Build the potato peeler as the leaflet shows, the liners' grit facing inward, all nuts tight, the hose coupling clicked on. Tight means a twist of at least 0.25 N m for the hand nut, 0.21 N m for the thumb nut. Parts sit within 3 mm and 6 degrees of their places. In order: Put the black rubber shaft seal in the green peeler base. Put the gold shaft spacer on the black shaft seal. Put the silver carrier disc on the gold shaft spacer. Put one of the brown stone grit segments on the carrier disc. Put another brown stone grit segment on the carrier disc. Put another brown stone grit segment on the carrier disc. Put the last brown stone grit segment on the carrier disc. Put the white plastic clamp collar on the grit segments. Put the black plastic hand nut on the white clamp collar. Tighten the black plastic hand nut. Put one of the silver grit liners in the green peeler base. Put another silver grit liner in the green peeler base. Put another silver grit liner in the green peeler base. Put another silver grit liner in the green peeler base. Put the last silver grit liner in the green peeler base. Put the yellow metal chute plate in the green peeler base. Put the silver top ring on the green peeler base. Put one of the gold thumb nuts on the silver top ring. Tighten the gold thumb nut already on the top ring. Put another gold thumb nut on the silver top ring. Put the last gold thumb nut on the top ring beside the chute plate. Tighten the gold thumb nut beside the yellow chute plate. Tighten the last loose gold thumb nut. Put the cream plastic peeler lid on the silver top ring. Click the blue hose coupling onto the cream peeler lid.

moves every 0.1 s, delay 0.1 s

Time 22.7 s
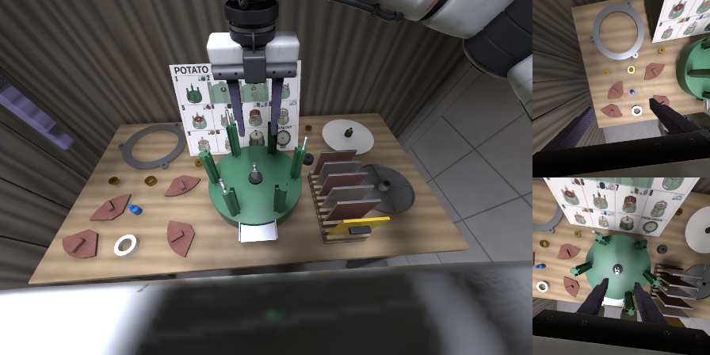C556 R500569331501600502600499507059e571515309 L386566317500600499600500505128e373501243 E497556

R539493501
R542500500
R546504500
R549506500
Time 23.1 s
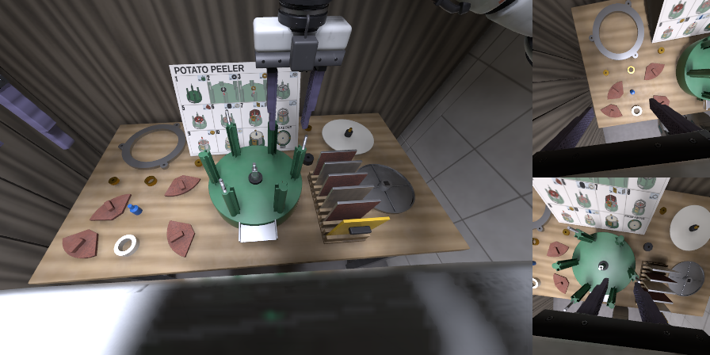C556 R519568331500600502600500507059e588516306 L386566317500600499600500505128e373501242 E497556

R550506500e541506482
R550505500e539505480
R549504501e536507480
R549504501e534507479
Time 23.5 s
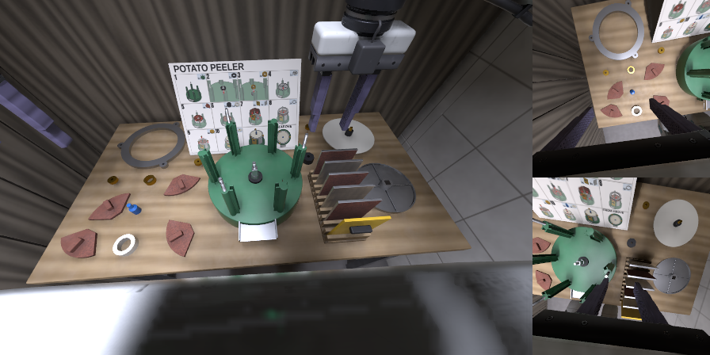C556 R540569331500600502600500507059e605518297 L386565317500600499600500505128e373501243 E497556

R549505501
R549505502
R550506502
R550505501
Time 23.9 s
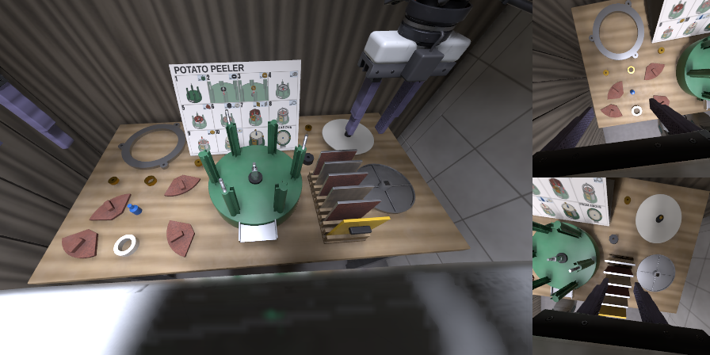C556 R562572332500600501600500507059e619523287 L386565317500600499600500505128e373501242 E497556

R549505500
R548506500
R548509501
R546514502
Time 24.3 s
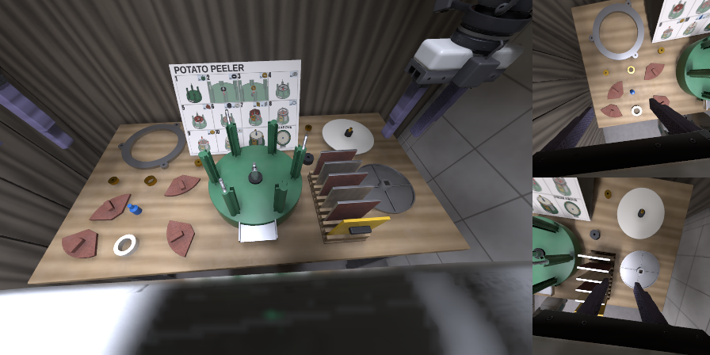C556 R584575332500600501600500507059e628527275 L386565317500600499600500505128e373501243 E497556

R540523501
R533532500
R523539499
R514543498
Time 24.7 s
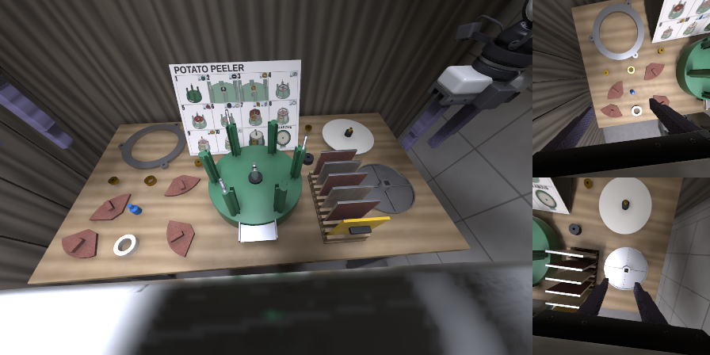C556 R598588332500600501600500507059e633532267 L385565317500600499600500505128e373501243 E497556

R507545499e503507492
R503544500
R501539501
R500533501
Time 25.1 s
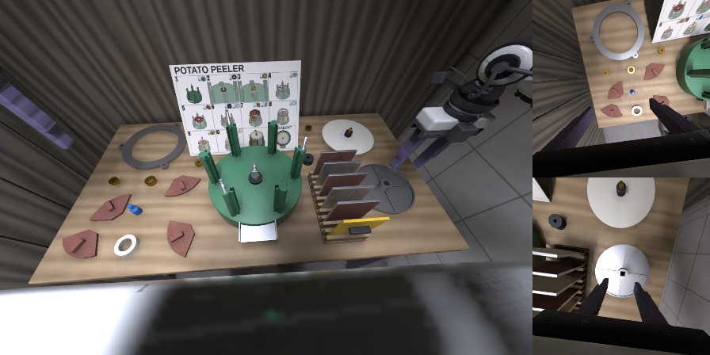C556 R600609332501600501600499507059e633536266 L385566317500600499600500505128e373501243 E497556

R500527501
R501521500
R501515500
R500510500
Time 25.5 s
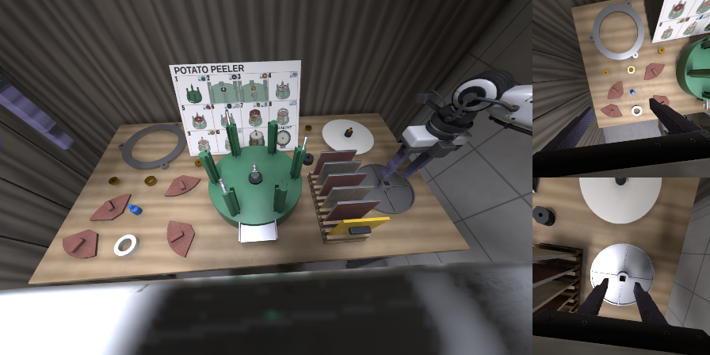C556 R601617332501600501600499507059e633538266 L386566317500600499600500505128e373501243 E497556

R500505500
hold
hold
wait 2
L498500499500499500500
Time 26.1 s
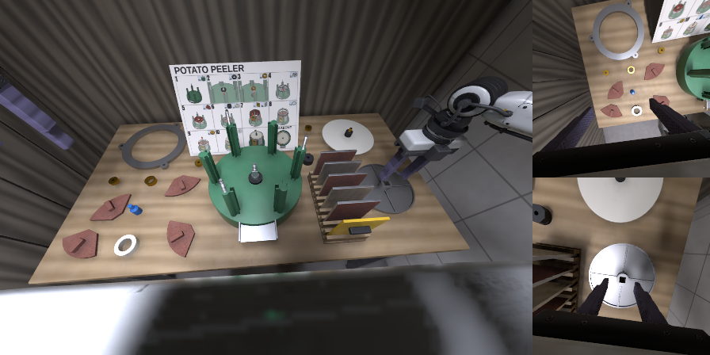C556 R601618332501600501600499507059e633539266 L386566317500600499600500505128e373501243 E497556

L495501498500498500500
L491502496501497499500
L488503495501496499500e497505491
L485504493501495499500e498504490
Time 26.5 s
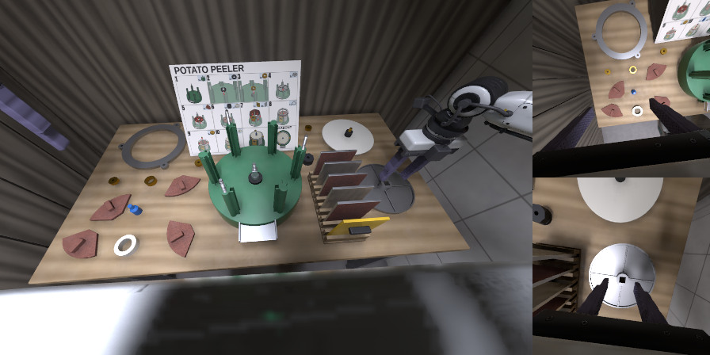C556 R601618332501600501600499507059e633539266 L382566316501600500599499510128e372503240 E497556

Re500497501 L484505492501493499500e496506488
L482507491501492498500e494509487
L481510490501492497500e494511486
R500500500 L481513489501492497500e494514485
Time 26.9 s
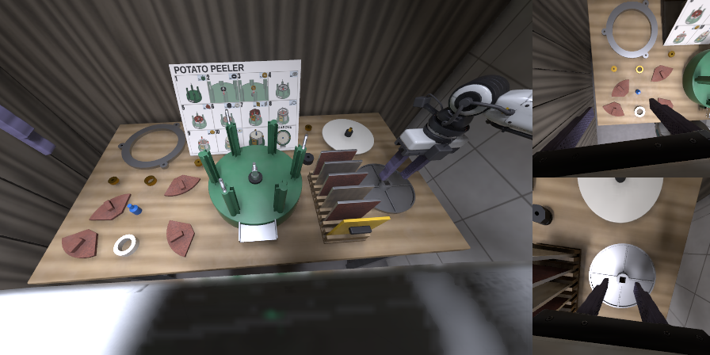C556 R601618332501600501600499507059e633538266 L374569312505600502598495521128e370507234 E497556

L483515489501492497500e494516485
L485518489501492496500e493518487
L488522490501492495500e493521488
L492526492500493494500e494523491
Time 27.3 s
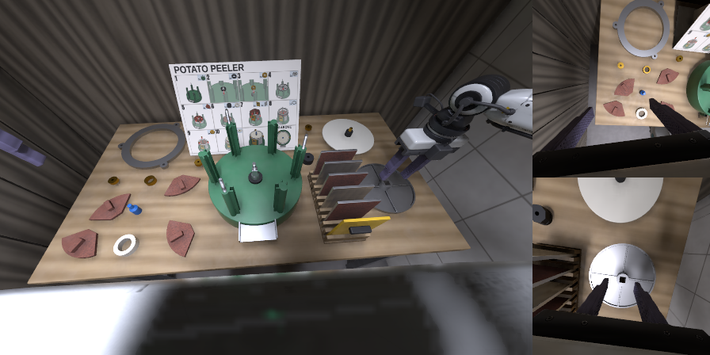C556 R601618332501600501600499507059e633538266 L367578307511599506594488533128e367516228 E497556

L496528495499494494500e495525495
L501529498499495494500e496526497
L506531500500496494500e496527500
L511531504500498494500e496528504
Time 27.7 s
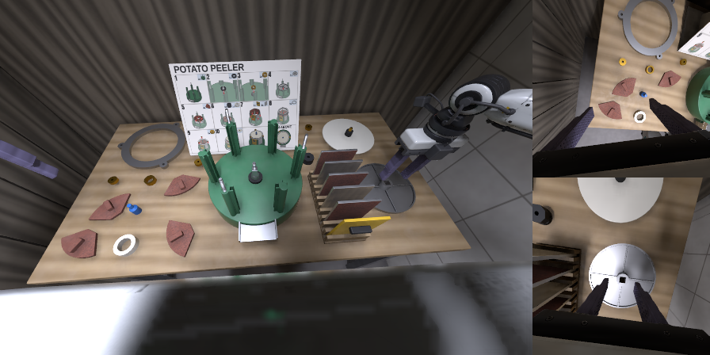C556 R601617332501600501600499507059e633538266 L367590306520598506589479540128e365527226 E497556

L516530509499500494500e498527510
L520530511498501495500e499526514
L523527514499502496500e500524516
L525523517499504497500e501521520
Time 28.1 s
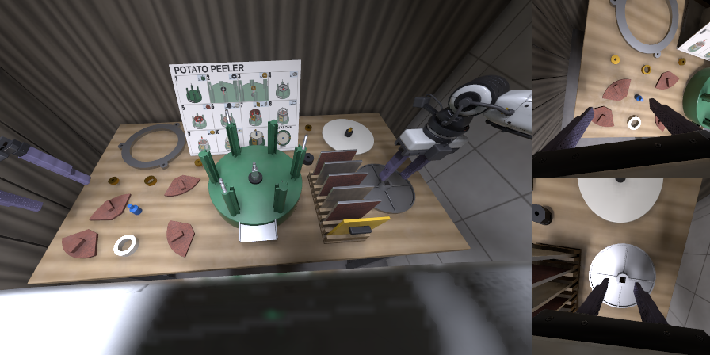C556 R601618332501600501600499507059e633538266 L376604311529596504588472539128e364539232 E497556

L527519519499505499500e503516524
L528516521499506500500e504510526
L527514520500507501500e505507526
L525509521500507502500e505504525
